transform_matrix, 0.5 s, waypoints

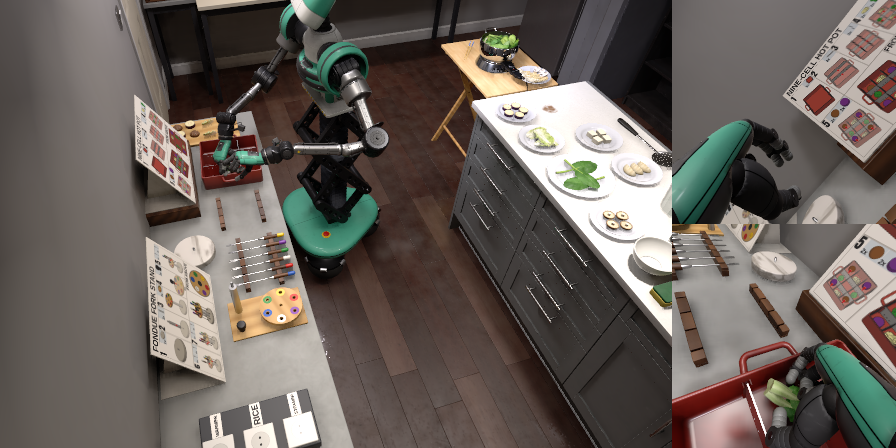R 495 119 50, -25 25 -94, 86 50 -10, 19, tips 17 23 106, 17 69 107, 6 44 64, -9 41 58, -22 41 52. L 541 348 234, 67 0 -74, -70 34 -63, 31, tips 15 -24 124, 23 -70 125, 6 -70 125, -10 -40 66, -22 -38 59. Base. Camera 768 1719 1435, -29 -61 -74, -90 43 0
right matrix: -0.446 0.859 -0.252 0.495 0.829 0.503 0.245 0.119 0.337 -0.099 -0.936 0.050; gripper: 0.019; thumb: 0.017 0.023 0.106; index: 0.017 0.069 0.107; middle: 0.006 0.044 0.064; ring: -0.009 0.041 0.058; little: -0.022 0.041 0.052
left matrix: -0.251 -0.699 0.670 0.541 -0.940 0.341 0.004 0.348 -0.232 -0.628 -0.743 0.234; gripper: 0.031; thumb: 0.015 -0.024 0.124; index: 0.023 -0.070 0.125; middle: 0.006 -0.070 0.125; ring: -0.010 -0.040 0.066; little: -0.022 -0.038 0.059
base: 0.000 0.000 0.000

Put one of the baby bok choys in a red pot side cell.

right matrix: -0.445 0.859 -0.254 0.495 0.829 0.502 0.246 0.119 0.339 -0.101 -0.935 0.050; gripper: 0.024; thumb: 0.017 0.020 0.107; index: 0.017 0.073 0.107; ring: -0.010 0.042 0.058; little: -0.021 0.041 0.052
left matrix: -0.251 -0.699 0.669 0.541 -0.940 0.341 0.005 0.348 -0.232 -0.628 -0.743 0.234; middle: 0.006 -0.069 0.125; little: -0.021 -0.038 0.059
